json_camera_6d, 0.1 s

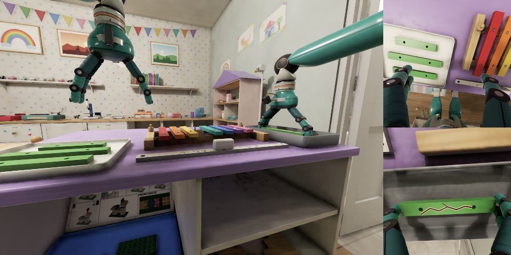R 330 17 473, 0 99 13, -25 -12 96, 126, tips 0 -90 135, 12 90 136, -12 90 136. L -181 -72 306, 0 99 13, 92 -5 38, 126, tips 0 75 145, 12 -74 147, -12 -74 147. Camera 882, 0 -99 -13
{"right": {"position": [0.330, 0.017, 0.473], "rotation": [-0.967, 0.035, -0.252, -0.254, -0.121, 0.960], "gripper": 0.126, "thumb": [0.000, -0.090, 0.135], "index": [0.012, 0.090, 0.136], "middle": [-0.012, 0.090, 0.136]}, "left": {"position": [-0.181, -0.072, 0.306], "rotation": [-0.381, -0.121, 0.917, 0.925, -0.050, 0.377], "gripper": 0.126, "thumb": [0.000, 0.075, 0.145], "index": [0.012, -0.074, 0.147], "middle": [-0.012, -0.074, 0.147]}}

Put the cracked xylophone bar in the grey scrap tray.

{"right": {"position": [0.329, 0.022, 0.472], "rotation": [-0.967, 0.035, -0.252, -0.254, -0.122, 0.959], "gripper": 0.126, "thumb": [0.000, -0.081, 0.140], "index": [0.012, 0.085, 0.139], "middle": [-0.012, 0.082, 0.141]}, "left": {"position": [-0.181, -0.072, 0.306], "rotation": [-0.381, -0.121, 0.917, 0.925, -0.049, 0.377], "gripper": 0.126, "thumb": [0.000, 0.075, 0.145], "index": [0.012, -0.074, 0.147], "middle": [-0.012, -0.074, 0.147]}}
